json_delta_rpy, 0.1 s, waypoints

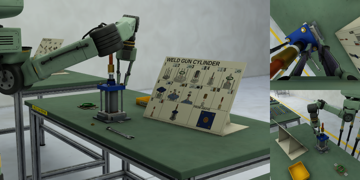R 704 36 173, -11 10 -99, 85 -50 -15, 19. Base. Camera -196 -1355 408, 56 81 -17, 82 -57 0

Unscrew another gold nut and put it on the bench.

{"arm": {"position": {"x": 1.7, "y": -3.3, "z": -0.5}, "rotation": {"roll": -3.9, "pitch": 1.8, "yaw": -30.6}}, "base": {"forward": 0.0, "left": -0.1, "turn_left": 0.0}}
